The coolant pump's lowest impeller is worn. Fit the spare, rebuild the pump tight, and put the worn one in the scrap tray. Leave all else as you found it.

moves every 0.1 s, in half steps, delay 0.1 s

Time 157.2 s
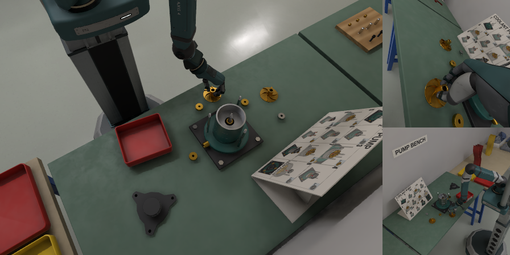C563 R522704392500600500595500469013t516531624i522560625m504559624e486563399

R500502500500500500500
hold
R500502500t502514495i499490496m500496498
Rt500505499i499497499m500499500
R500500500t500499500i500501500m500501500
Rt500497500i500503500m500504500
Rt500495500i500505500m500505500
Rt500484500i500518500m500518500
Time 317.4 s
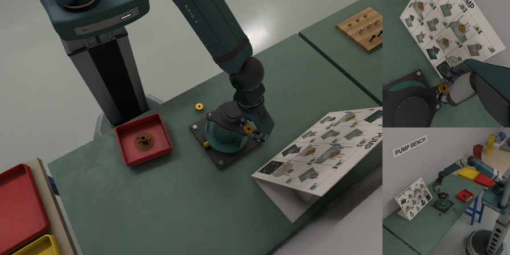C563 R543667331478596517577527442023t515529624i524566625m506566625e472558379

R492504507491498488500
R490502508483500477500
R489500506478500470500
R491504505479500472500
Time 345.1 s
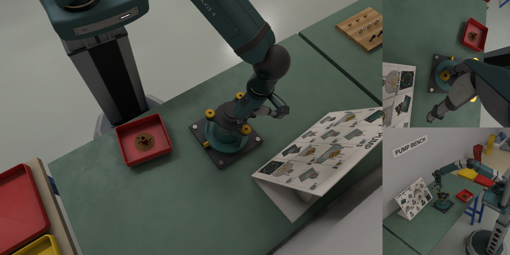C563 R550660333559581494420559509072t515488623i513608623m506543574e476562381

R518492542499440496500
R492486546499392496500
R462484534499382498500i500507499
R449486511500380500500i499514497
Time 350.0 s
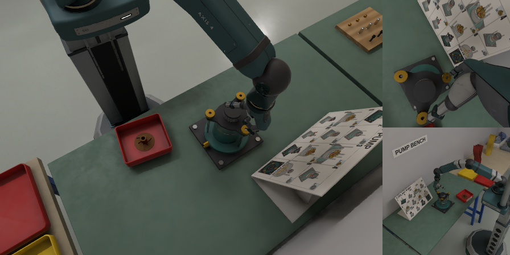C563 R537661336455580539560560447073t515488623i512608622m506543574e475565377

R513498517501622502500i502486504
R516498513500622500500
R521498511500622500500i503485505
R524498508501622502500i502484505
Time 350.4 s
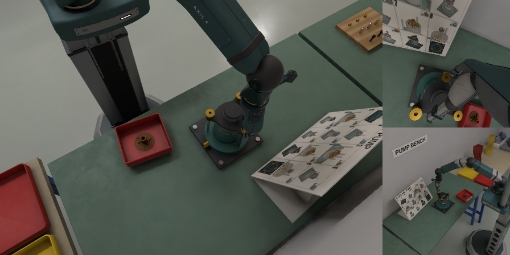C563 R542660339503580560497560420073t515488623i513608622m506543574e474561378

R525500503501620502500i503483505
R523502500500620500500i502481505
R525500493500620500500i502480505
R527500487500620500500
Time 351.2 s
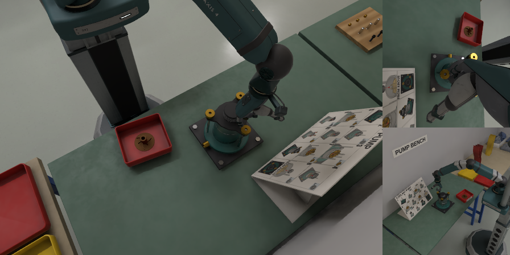C563 R551661333558581489421559516072t515488623i513607622m506543574e477564382

R488488543499390498500i504490503
R462486525500382500500i500509499
R452488508500380500500i499514497
R454494498500380500500
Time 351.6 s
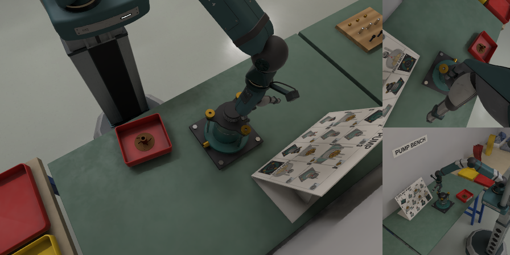C563 R549659341554580526428560465065t515488623i517593627m506543574e475557384

R462496489500380500500i499506498
R469498482500388500500
R482500486500430500500
R493500494500474500500
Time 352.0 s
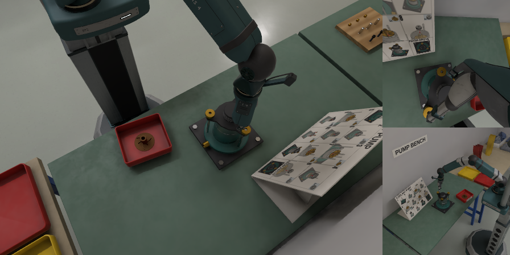C563 R539657341515580558480560423071t515488623i515605624m506543574e471556380

Ri500501500
hold
R499500498500498500500
R496500489500462500500
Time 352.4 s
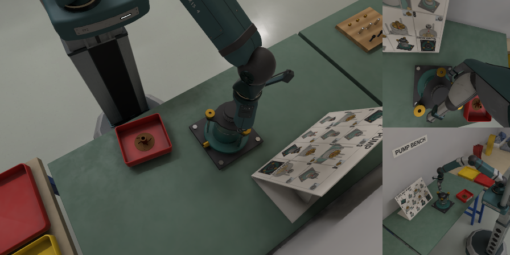C563 R538658340508580560489560421071t515488623i515605624m506543574e471556380

R493500477500414500500
R498500471500388500500
R504502471500382500500
R509500477500382500500
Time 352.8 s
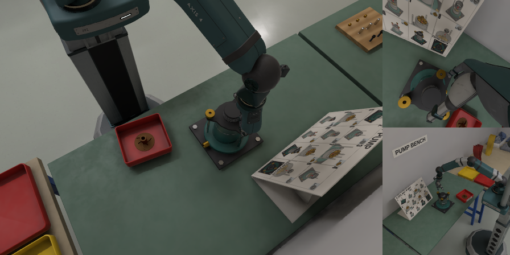C563 R536657336477580556531560426071t515488623i515604624m506543574e472561377

R511498485500382500500
R514498492500380500500
R513500499500380500500
R510502503500382500500
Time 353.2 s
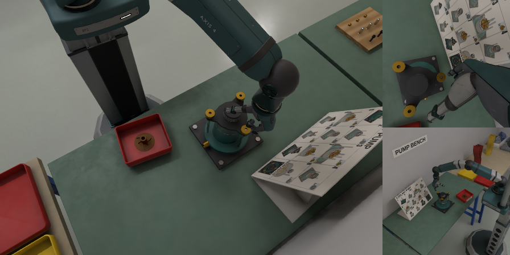C563 R537657331442580517577560477071t515488623i515604624m506543574e477570376

R506502504500382500500
R500502504500382500500
R496500501500382500500
R493500498500382500500
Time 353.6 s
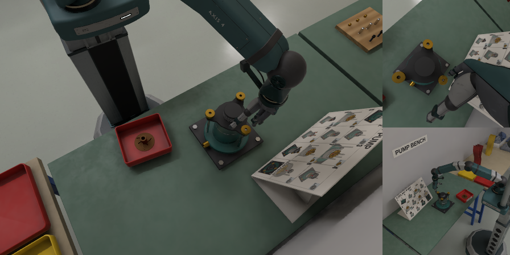C563 R539658329450580466566560545071t515488623i515604624m506543574e479569379

R493500492500382500500
R495504487500380500500
R498510484500380500500
R507512480501382502500
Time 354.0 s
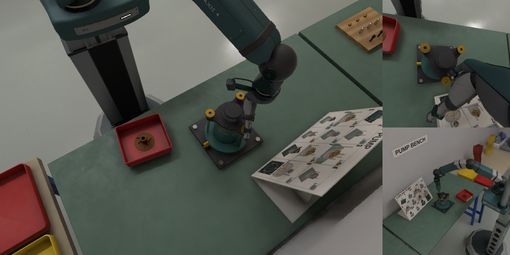C563 R539658327495580440507560579071t515488623i515604624m506543574e476563381

R518512480501386502500
R527510486500422500500
R528504494
R512500498499534498500
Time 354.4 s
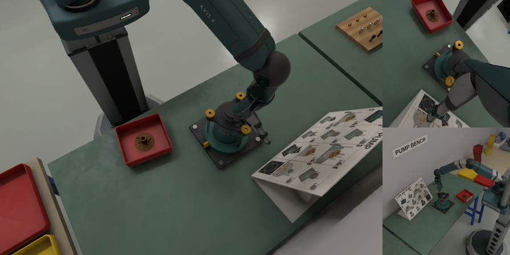C563 R544661324538580454449560562071t515488623i516606624m506543574e476564379

R494502496499588498500
R487502499499614498500i497497501
R486502503497622499500i496496501
R486502508497624499500i495495501
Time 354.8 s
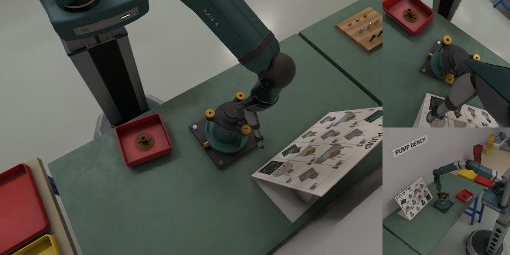C563 R542661323511580442483560579073t515488623i520609623m506543574e477567379

R486500508497624499500
R486500509497622499500i494493502
R488500513497622499500i494492502
R491500516497624499500i493491503
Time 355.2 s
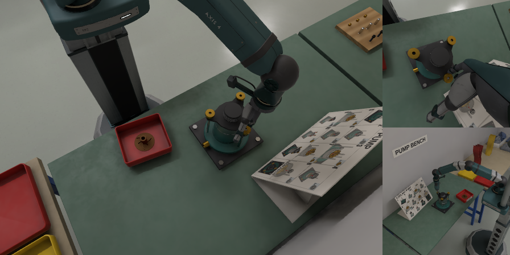C563 R537661326461580454550560562074t515488623i518610622m506543574e478569378

R492500518497624499500i494490503
R494498517499624498500i496490503
R496498517500624500500i498489503
R500500517500622500500i499488504
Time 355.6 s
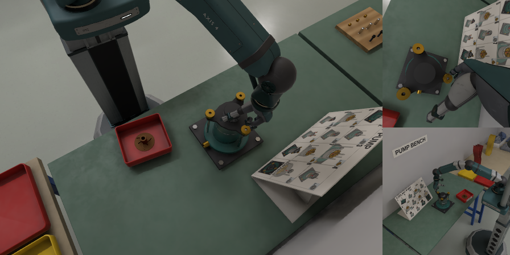C563 R535661333440580500580560500073t515488623i513609622m506543574e477568377

R503500518500622500500i499487504
R507500519500622500500i499486504
R509498518500622500500i500486505
R512498515501622502500i500485505
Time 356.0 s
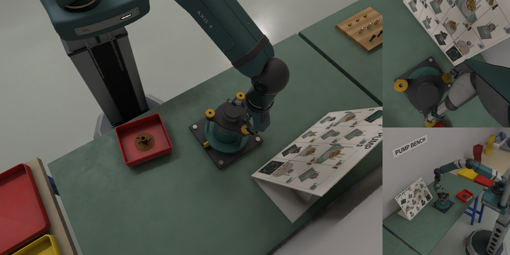C563 R538661337463580547550560437073t515488623i513609622m506543574e475564377

R516498513503622501500i501484505
R519498510501622502500i501483505
R521500509501622502500i501483505
R524500506501622502500i501483505
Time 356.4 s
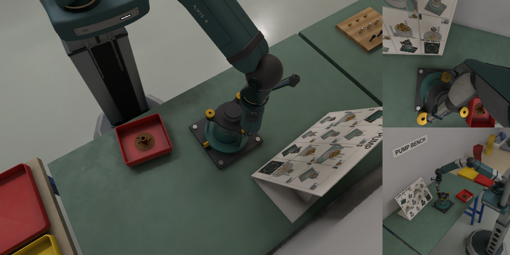C563 R543661338513580559483560422073t515488623i513608622m506543574e474561379

R527500503500620500500i502483505
R529500498500620500500
R530498489500620500500i504483505
R526498479497620499500
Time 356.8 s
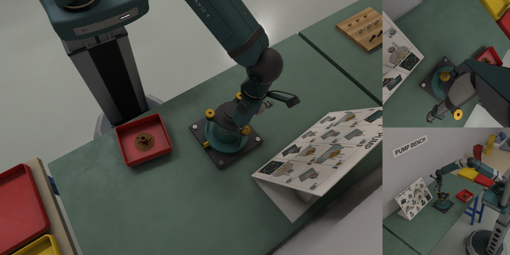C563 R548661336553580527428560465072t515488623i512606623m506543574e475561381

R521498471497616497500i505485505
R515498473497580497500i507487504
R509498479499534496500i508490503
R501500485499508498500i508495502
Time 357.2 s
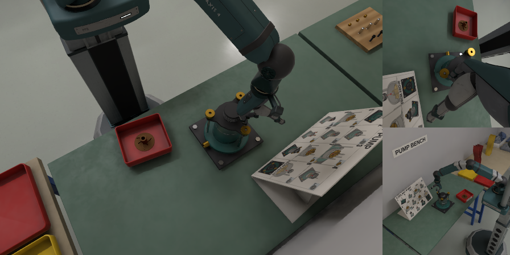C563 R552661332557580482423559525067t515488623i511597626m506543574e478564382

R495500487i508502500
R492500490499498498500i507511499
R499500520500466500500i504517497
R505496554500420500500i504521495
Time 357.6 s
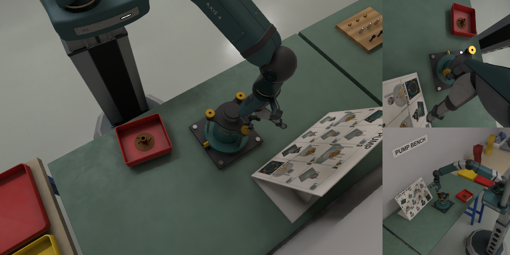C563 R552661329557580480425560527061t515488623i519584629m506543574e478565381

R493488560500392500500i502524494
R469474542501386502500i501524492
R456466519501386502500i499519493
R453466507500386500500i495505497
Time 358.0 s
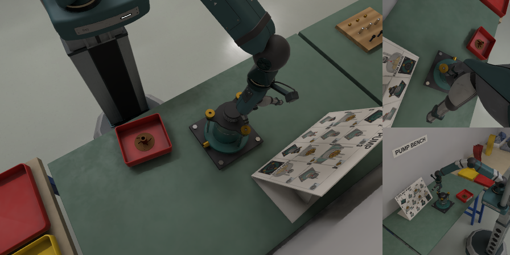C563 R550658341556580521425560472071t515488623i522605624m506543574e475557384

R458476503500386500500i494498500
R465490503500386500500i495494502
R472498500501386502500
R480500499500386500500i499497501
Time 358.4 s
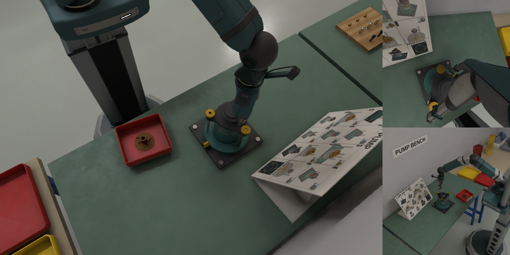C563 R540653344522580556472560425073t515488623i516608622m506543574e470552383

R491500504500386500500
R499498509500386500500
R504500516500386500500
R508500521500388500500
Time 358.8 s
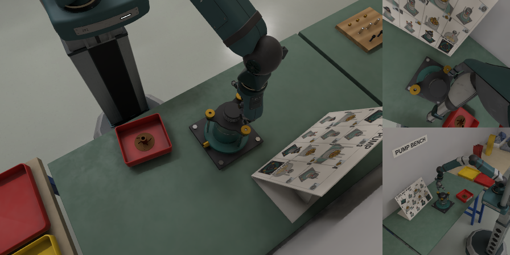C563 R535653344472580553537560429071t515488623i515605624m506543574e471554382

R510500526500388500500
R512500532500386500500
R512498536500386500500
R507498540500388500500
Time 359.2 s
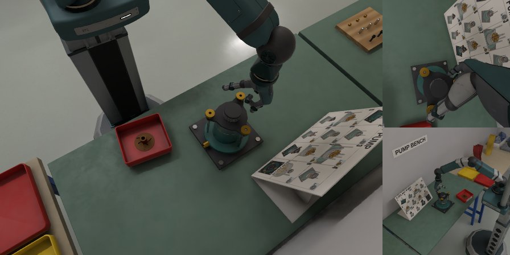C563 R536653348442580514578560481071t515488623i515605624m506543574e475556385

R503498542500388500500
R498500539501386502500
R497500531501388502500
R494500524500388500500
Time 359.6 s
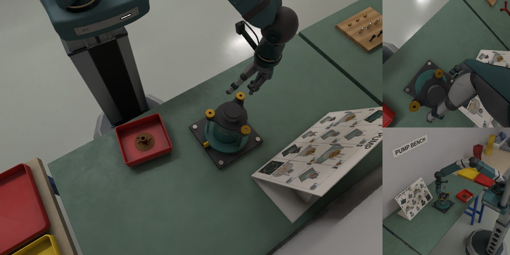C563 R538652355451580465565560546071t515488623i515605624m506543574e476552392

R492500514500388500500
R493502503500386500500
R497512493500386500500
R501522487501386502500
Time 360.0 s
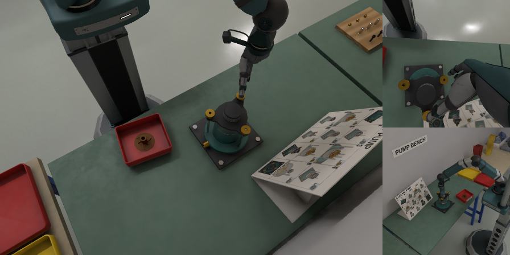C563 R538653357494580440509560579071t515488623i515605624m506543574e474547396

R509530484501388502500
R519534482500390500500
R525526488500420500500
R526512496
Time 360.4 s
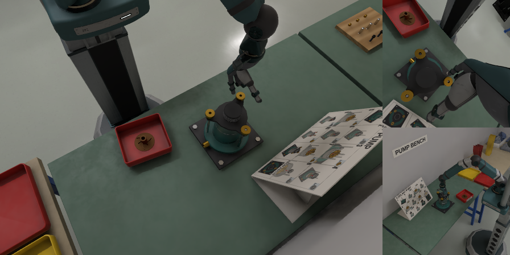C563 R542659355540580455447560560071t515488623i515605624m506543574e474548395

R513502499500528500500
R495498498499582498500
R484500497499612498500
R483500500499622498500i496496501
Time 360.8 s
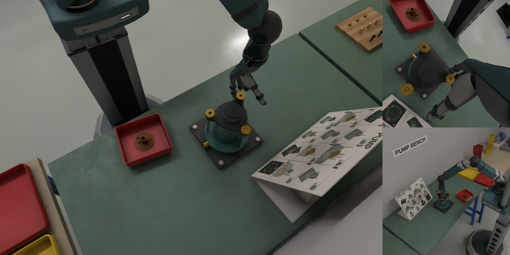C563 R543660353534580451454560566073t515488623i519609623m506543574e476551394

R484500504499622498500i496495502
R487500505499622498500i496494502
R488500507499624498500i495493502
R488500507499624498500i495491502
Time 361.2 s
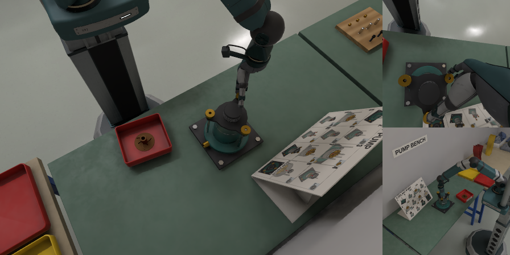C563 R537660355483580442520560577074t515488623i519610622m506543574e477552393

R491500510499624498500i494490502
R492500514499624498500i494489503
R493500515499624498500i494488503
R493500515499622498500i496487503
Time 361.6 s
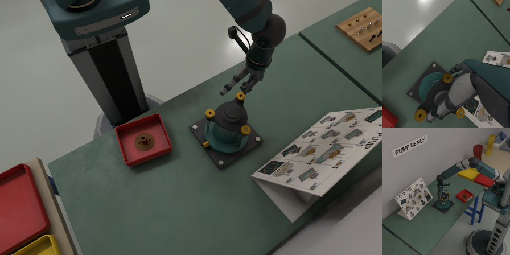C563 R534660359444580476573561532073t515488623i515610622m506543574e476553392

R496500517500622500500i498486504
R501500521500622500500i500485504
R504498522500622500500i501484505
R506498521500622500500i502483505
